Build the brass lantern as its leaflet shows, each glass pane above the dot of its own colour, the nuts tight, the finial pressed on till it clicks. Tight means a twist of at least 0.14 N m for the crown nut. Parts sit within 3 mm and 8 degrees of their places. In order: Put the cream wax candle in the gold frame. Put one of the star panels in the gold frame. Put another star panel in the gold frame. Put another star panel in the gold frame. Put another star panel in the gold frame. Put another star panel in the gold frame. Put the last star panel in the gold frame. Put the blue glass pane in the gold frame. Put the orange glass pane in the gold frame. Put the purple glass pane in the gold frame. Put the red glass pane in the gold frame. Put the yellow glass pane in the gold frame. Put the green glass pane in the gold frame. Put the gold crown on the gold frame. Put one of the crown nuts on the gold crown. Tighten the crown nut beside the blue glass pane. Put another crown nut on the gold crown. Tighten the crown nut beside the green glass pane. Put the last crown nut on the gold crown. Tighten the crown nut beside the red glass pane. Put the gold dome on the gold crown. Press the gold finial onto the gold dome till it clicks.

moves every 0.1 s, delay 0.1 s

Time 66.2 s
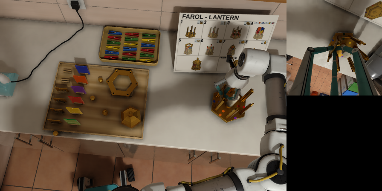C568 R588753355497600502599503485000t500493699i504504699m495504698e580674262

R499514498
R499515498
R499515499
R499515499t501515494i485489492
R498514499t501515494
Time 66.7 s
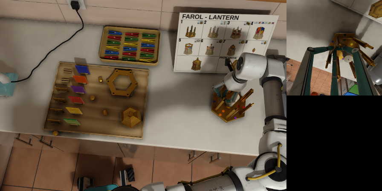C568 R588761355497600502599504485000t500493699i503504699m495504698e580675263

R498515498t501515494
R498515498t501515494
R498513499
R499511499
R499510499
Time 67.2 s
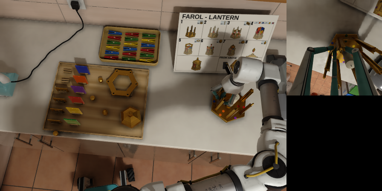C568 R587767355497600502599504485000t500493699i503504699m495504698e580676264

R499509499
R499507499
R498504499
R498502499
R498501499
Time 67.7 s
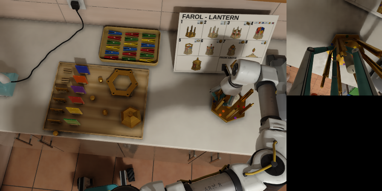C568 R587771355497600502599504485000t500493699i503504699m495504698e579677264

Rt501514495
hold
Rt501514495
Rt501514495
Rt501514495
Rt501514495
Rt500507498i493495497m507495497
Rt500500499i500500501m500500501
Rt500499500i501500500m499500500
Rt500499500i501500500m499500500
Rt500498500i502500499m498500499
Rt500498500i502501500
Rt500498500i502501500m499500500
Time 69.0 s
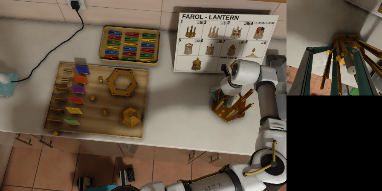C568 R587771355497600502599504485008t500489699i507507699m492506698e579677265

Ri501500500
Rt500496500i506502500m495502500
Rt500496500i506502500m495502500
Ri506502500m495502501
Rt500498500
hold
R499498498m499500500
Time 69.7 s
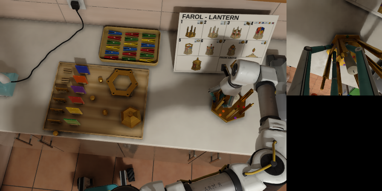C568 R587771355497600502599504485020t500484699i514509699m487509700e579677265

R499494498
R499488498
R499478499i500499500
R499469499
R499459499i501500500m499500500
R499452499
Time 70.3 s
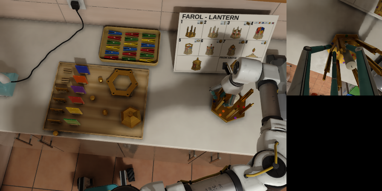C568 R587764355497600503599504485020t500483699i514508699m486508699e580675263

R499448498
R499447498
R499449498
R498453498
R498460498
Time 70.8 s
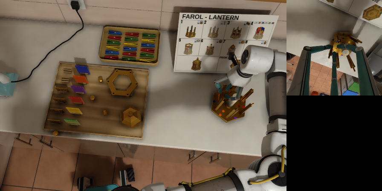C568 R587744355497600503599504485021t500483699i515509699m485509699e580673261

R498470498
R499480499
R499489499
hold
hold
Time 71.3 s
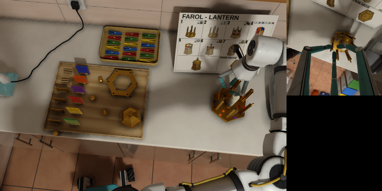C568 R587734355497600502599504485021t500483699i515509699m485509699e580672262

hold
R492498499500502500500t500499500
R483497500500504500500i501500500
R470496501500506499500t500499500
R459495503500509499500t500499500i501501500m499501500
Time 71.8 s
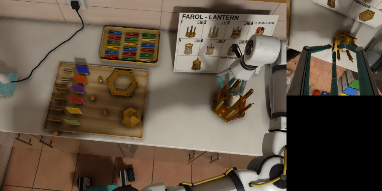C568 R585734355497600502598504482022t500483699i515509699m485509699e580672262

R446494504499512499500
R436494505499514499500t500499500i501501500m498501500
R430494505499515498500t500499500
R429494505499516498500t500499500
R428496505499516499500
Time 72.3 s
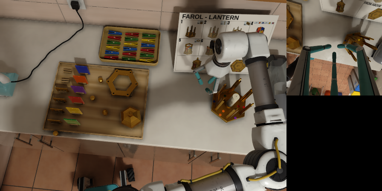C568 R559732356500600502593501463026t500481699i516510699m483510700e578675268

R428498505499517499500t500499500i501500500
R428501505500517500500
R428502505500517500500t500499500m499501500
R428503505500516501500e483510535
R428503505500516500500
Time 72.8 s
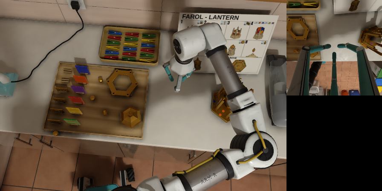C568 R530732357501600501581500442028t500480699i517510699m482510700e572680282

R427503505500516500500
R427504504500517500500t500499500i501501500m499500500
R427504504500517501500
R428504504500517501500
R428504505500516500500
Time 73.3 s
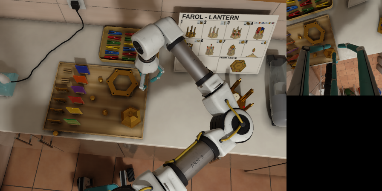C568 R500734358501600501565500424030t500479699i518511699m481511700e559685300

R428504505500516500500t500499500i501500500e461508540
R427504505500516500500e460499539
R428504504501516500500e458497536
R428503504501516500500e455498535
R427503504501516500500t500499500i501501500m499501500e453494533
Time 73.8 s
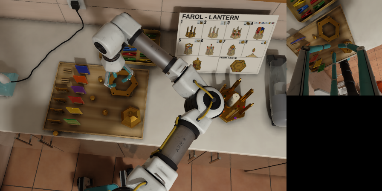C568 R470737359502600500546499411031t500478699i519511699m481511700e540686317

R427504505500517501500e450494531
R428503505500517501500
R428504505500517501500
R429506506501516500500m499500500
R431512506501516500500
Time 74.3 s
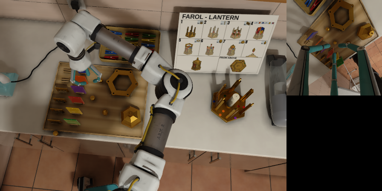C568 R439739360502600499523499403033t500477699i520511700m480511700e516685329

R432519505501515500500
R434525504501515500500
R437528503501514500500
R445527503501512501500
R455525502501510501500
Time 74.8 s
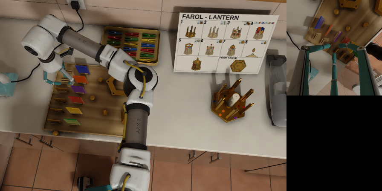C568 R414748361503600499503499400034t500477699i520511700m480511700e495688333

R470522501501507501500
R483518500
R493512499
hold
hold
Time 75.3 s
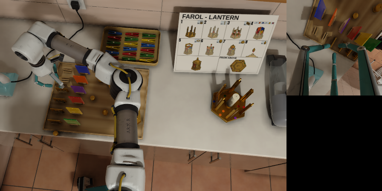C568 R404756361502600500496500400034t500477699i520511700m480511700e484692332

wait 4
R500499499
hold
hold
R499504499
R499509499m501500500
R500517499
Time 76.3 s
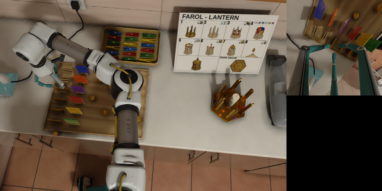C568 R404758361501600500496500400034t500477699i520511700m480511700e484693332

R500522500t500501500i499499500m502499500
R500525500t500505499i493496498m507496498
R499526499t500502500i498499500m501499500
R499525498t500504499i495497499m505497499
R500523498t500499501i502501501m498501501
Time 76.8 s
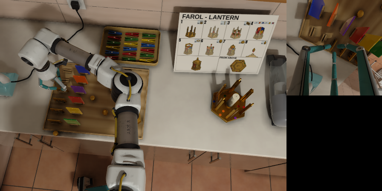C568 R404768362501600500496500400025t500480699i516509699m484509699e484698331

R500519499
R500514499
R499508499
hold
hold
